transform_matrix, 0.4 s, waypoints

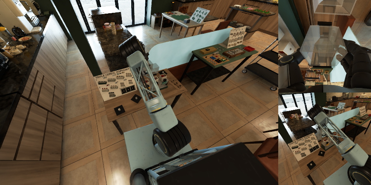R 906 -205 213, 5 -42 -91, 99 11 1, 90, tips 0 -60 176, 30 53 178, 0 53 178, -30 53 178. Base. Camera 11 182 937, 57 -18 -80, -30 -96 0
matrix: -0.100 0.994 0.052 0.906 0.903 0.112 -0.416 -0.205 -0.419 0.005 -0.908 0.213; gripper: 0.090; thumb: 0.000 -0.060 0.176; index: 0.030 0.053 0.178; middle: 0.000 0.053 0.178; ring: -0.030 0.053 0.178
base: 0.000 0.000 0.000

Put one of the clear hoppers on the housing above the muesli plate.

matrix: -0.099 0.994 0.047 0.876 0.903 0.110 -0.416 -0.225 -0.418 0.001 -0.908 0.284; gripper: 0.075; thumb: 0.000 -0.033 0.174; index: 0.030 0.036 0.177; middle: 0.000 0.038 0.177; ring: -0.030 0.038 0.177
